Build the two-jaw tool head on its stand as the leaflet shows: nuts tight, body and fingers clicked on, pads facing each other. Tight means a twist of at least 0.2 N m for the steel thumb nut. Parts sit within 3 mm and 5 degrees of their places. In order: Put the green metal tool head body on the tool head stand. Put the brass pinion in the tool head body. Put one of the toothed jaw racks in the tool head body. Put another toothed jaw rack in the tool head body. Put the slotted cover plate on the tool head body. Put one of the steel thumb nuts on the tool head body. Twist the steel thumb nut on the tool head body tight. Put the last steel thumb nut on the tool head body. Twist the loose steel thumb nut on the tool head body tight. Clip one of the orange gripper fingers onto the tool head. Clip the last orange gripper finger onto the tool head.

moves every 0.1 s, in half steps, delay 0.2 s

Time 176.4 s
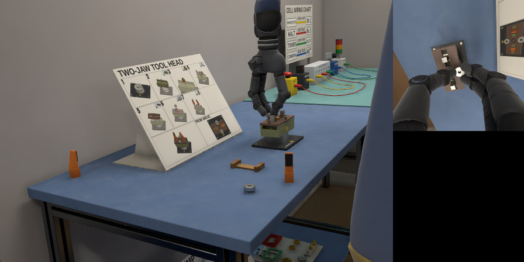C514 R550572568500600500441500580008t500484675i515514677m485515677e651456541

R499502497500524500500
hold
hold
hold
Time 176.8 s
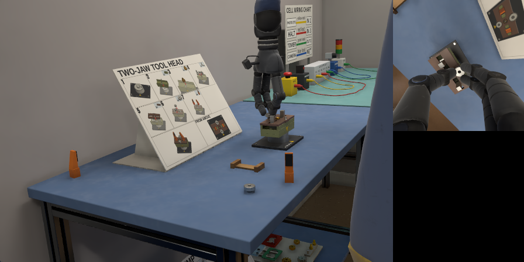C514 R550572568500600500465500594008t500484675i515514676m485515677e651458541

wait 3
R500500496t500501500m500499500
R500498496t500500501m500499500
R499496497t500498500i500501500m500502500
R499494497501496498500t500497500i500502500m500502500
R500492496501484498500
R500492496500466500500t500499500i500502500
R499494497500438500500t500499500i500503500m500502500e497488496
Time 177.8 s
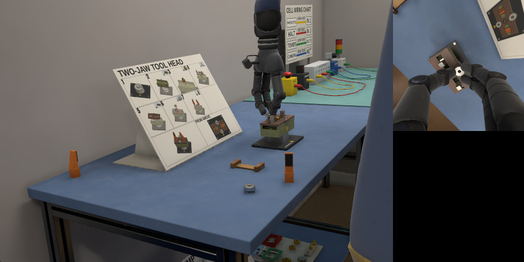C514 R550572568500600500464500593011t500482675i515514677m485516677e651457541

R499496497500414500500t500498501i500504501m500502500
R499496497500404500500m500503500e492480494
R501498498500402500500t500498501i500503501m500502501
R500496500500404500500e493480492
